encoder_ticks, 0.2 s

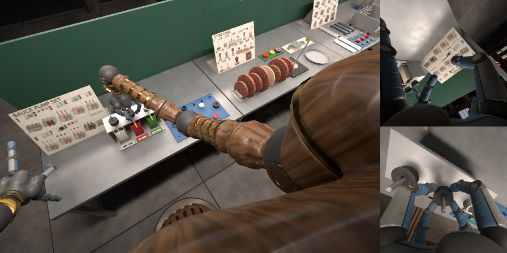R joints -4 42 -30 68 20 -104 136, 760 11 993, 0 0 -100, -23 -97 0, 52, tips 0 -36 179, 35 -1 179, 0 35 179, -36 -1 179. L joints 100 76 -125 133 9 -46 -23, 570 440 1082, 75 2 -66, -3 100 0, 57, tips 0 39 179, 146 0 158, 0 -38 179, -145 0 158. Torso joints 544. Base. Camera 96 -28 1773, 45 -25 -86, -48 -88 0
2005,2522,1706,2820,2276,860,3590,52,0,-36,179,35,-1,179,0,35,179,-36,-1,179,3188,2918,626,3565,2153,1522,1791,57,0,39,179,146,0,158,0,-38,179,-145,0,158,544,0,0,2048

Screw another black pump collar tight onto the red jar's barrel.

2031,2532,1655,2822,2311,867,3327,62,0,-41,179,41,0,179,0,41,179,-41,-1,179,3189,2918,625,3565,2153,1522,1791,58,0,39,179,146,0,158,0,-39,179,-146,0,158,545,0,0,2048
